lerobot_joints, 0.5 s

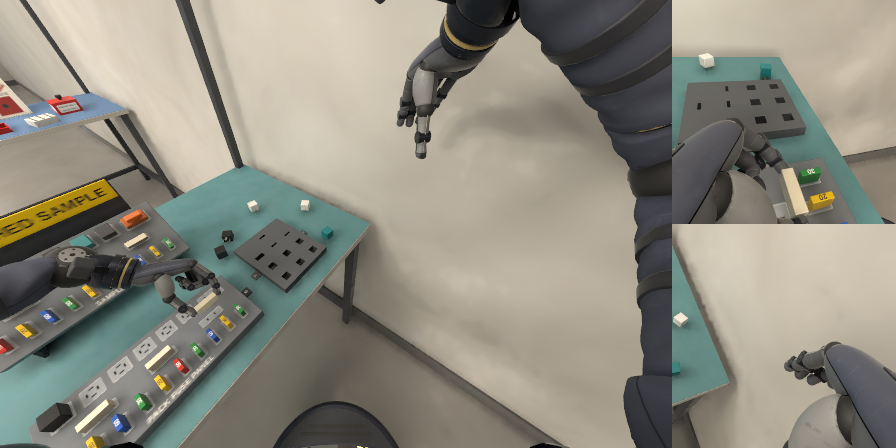R joints 105 33 -59 106 -104 112 -115, 494 -123 398, 0 0 -100, 100 0 0, 96, tips 15 -12 123, 21 106 124, 4 106 125, -13 107 122, -28 104 102. L joints 31 91 -54 111 144 -50 -33, 361 288 88, -39 -57 -73, -82 57 -1, 27, tips 14 -17 124, 15 -72 125, 6 -45 63, -10 -43 56, -22 -42 51. Torso joints 688. Base. Head 0 45. Camera 131 0 552, 71 0 -71, 0 -100 0
{"right_j1.pos": 104.9, "right_j2.pos": 33.4, "right_j3.pos": -59.5, "right_j4.pos": 105.8, "right_j5.pos": -103.8, "right_j6.pos": 111.5, "right_j7.pos": -115.2, "right_grip.pos": 100, "right_thumb_x.pos": 15.0, "right_thumb_y.pos": -12.0, "right_thumb_z.pos": 123.1, "right_index_x.pos": 21.1, "right_index_y.pos": 105.7, "right_index_z.pos": 124.2, "right_middle_x.pos": 4.0, "right_middle_y.pos": 106.2, "right_middle_z.pos": 125.3, "right_ring_x.pos": -12.5, "right_ring_y.pos": 106.7, "right_ring_z.pos": 121.6, "right_little_x.pos": -28.2, "right_little_y.pos": 104.4, "right_little_z.pos": 102.2, "left_j1.pos": 31.2, "left_j2.pos": 91.3, "left_j3.pos": -54.3, "left_j4.pos": 111.3, "left_j5.pos": 143.9, "left_j6.pos": -49.7, "left_j7.pos": -32.7, "left_grip.pos": 28, "left_thumb_x.pos": 14.1, "left_thumb_y.pos": -16.7, "left_thumb_z.pos": 124.3, "left_index_x.pos": 15.1, "left_index_y.pos": -72.3, "left_index_z.pos": 125.3, "left_middle_x.pos": 6.4, "left_middle_y.pos": -45.0, "left_middle_z.pos": 62.7, "left_ring_x.pos": -10.1, "left_ring_y.pos": -42.7, "left_ring_z.pos": 55.9, "left_little_x.pos": -22.0, "left_little_y.pos": -41.7, "left_little_z.pos": 50.6, "t1.pos": 687.9, "forward.pos": 0.0, "left.pos": 0.0, "turn_left.pos": 0.0, "pan.pos": 0.1, "tilt.pos": 45.0}

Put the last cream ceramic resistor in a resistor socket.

{"right_j1.pos": 104.9, "right_j2.pos": 33.4, "right_j3.pos": -59.5, "right_j4.pos": 105.8, "right_j5.pos": -103.8, "right_j6.pos": 111.5, "right_j7.pos": -115.2, "right_grip.pos": 100, "right_thumb_x.pos": 14.9, "right_thumb_y.pos": -11.9, "right_thumb_z.pos": 123.1, "right_index_x.pos": 21.1, "right_index_y.pos": 105.6, "right_index_z.pos": 124.2, "right_middle_x.pos": 3.9, "right_middle_y.pos": 106.2, "right_middle_z.pos": 125.3, "right_ring_x.pos": -12.6, "right_ring_y.pos": 106.7, "right_ring_z.pos": 121.6, "right_little_x.pos": -28.2, "right_little_y.pos": 104.3, "right_little_z.pos": 102.2, "left_j1.pos": 28.7, "left_j2.pos": 89.9, "left_j3.pos": -56.9, "left_j4.pos": 107.3, "left_j5.pos": 148.3, "left_j6.pos": -51.0, "left_j7.pos": -40.0, "left_grip.pos": 13, "left_thumb_x.pos": 14.5, "left_thumb_y.pos": -25.1, "left_thumb_z.pos": 123.1, "left_index_x.pos": 16.2, "left_index_y.pos": -66.3, "left_index_z.pos": 124.3, "left_middle_x.pos": 6.4, "left_middle_y.pos": -44.9, "left_middle_z.pos": 64.3, "left_ring_x.pos": -10.1, "left_ring_y.pos": -42.6, "left_ring_z.pos": 56.9, "left_little_x.pos": -21.0, "left_little_y.pos": -41.7, "left_little_z.pos": 51.6, "t1.pos": 687.9, "forward.pos": 0.0, "left.pos": 0.0, "turn_left.pos": 0.0, "pan.pos": 0.1, "tilt.pos": 45.0}
